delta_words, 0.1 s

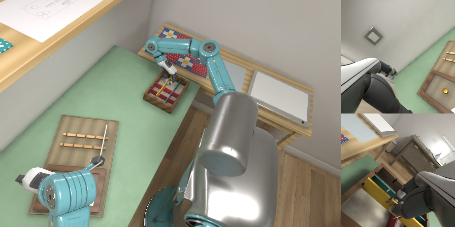R 160 884 836, 4 100 -6, 87 -6 -48, 0, tips 15 40 125, 21 54 126, 4 55 125. L -190 623 154, 0 100 0, 94 0 -34, 96, tips 15 12 123, 21 -106 124, 4 -106 125. Base. Camera 1779, 16 81 56, 98 -19 0

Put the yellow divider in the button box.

R down 4t501512496i499491497m500497499 L right 0 B500500500
